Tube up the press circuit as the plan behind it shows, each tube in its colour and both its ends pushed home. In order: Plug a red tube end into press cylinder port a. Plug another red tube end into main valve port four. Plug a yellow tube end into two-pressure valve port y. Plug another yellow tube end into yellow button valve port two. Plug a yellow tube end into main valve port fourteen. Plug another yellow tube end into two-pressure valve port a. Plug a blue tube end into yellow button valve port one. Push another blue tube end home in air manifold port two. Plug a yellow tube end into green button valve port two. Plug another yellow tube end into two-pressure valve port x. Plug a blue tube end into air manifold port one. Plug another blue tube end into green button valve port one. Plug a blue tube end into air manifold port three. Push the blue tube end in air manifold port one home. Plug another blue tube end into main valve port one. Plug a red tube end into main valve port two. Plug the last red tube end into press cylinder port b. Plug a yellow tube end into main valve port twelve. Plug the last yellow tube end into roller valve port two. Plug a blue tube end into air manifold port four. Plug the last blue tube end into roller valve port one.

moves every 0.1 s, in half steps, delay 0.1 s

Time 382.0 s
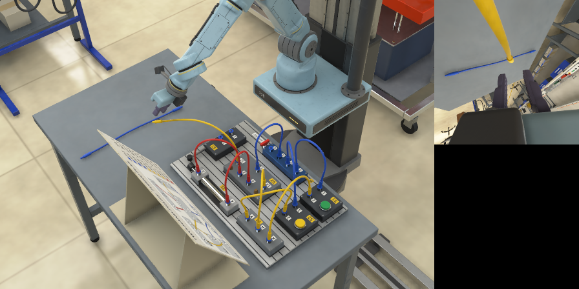C548 R438808571447585495445461426026e519723618

R491528489
R493532487500498498500
R493528487
R495516490500500500500
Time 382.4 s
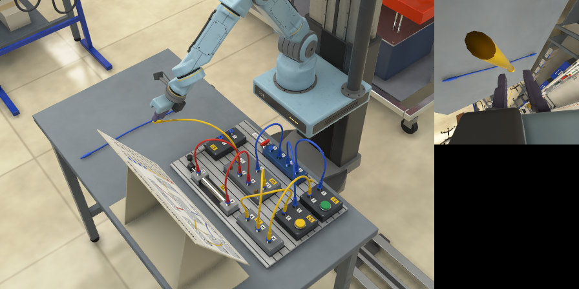C548 R436814569447585495445462426026e516726615

R497508494
hold
hold
R502500500500500500474
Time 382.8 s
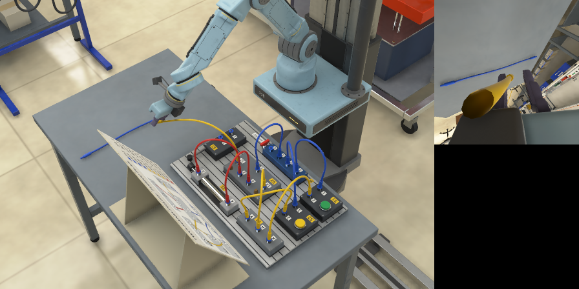C548 R435816567447585495445462426026e515727613

hold
R500500500
hold
hold
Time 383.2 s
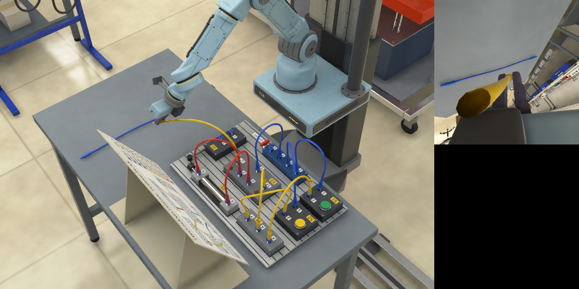C548 R435816567447585495445462426009e515727613

hold
hold
hold
R507498505497502494500
